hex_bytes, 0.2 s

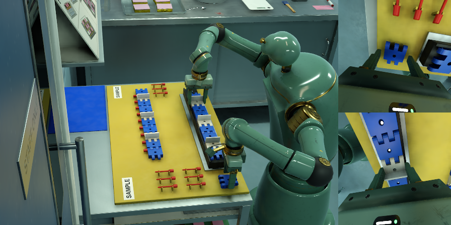R 158 1013 1613, 0 100 0, -99 0 -15, 55. L 250 1045 1160, 0 100 -1, -8 1 100, 72. Base. Camera 1083, 2 56 83, 100 -4 0

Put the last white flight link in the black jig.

8068018028008008009F080180A826800800800577800800800
